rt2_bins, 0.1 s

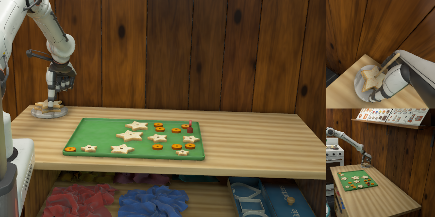R 849 -109 58, 1 14 -99, 100 -6 0, 78, tips 21 -1 178, 21 135 179, 9 62 98, -14 58 84, -31 57 76. Base. Camera -947 -254 573, 94 -17 -29, -17 -99 3

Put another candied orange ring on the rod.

0 128 128 128 128 128 128 69 128 126 128 128 128 128 128 128 130 128 128 128 128 128 128 128 128 128
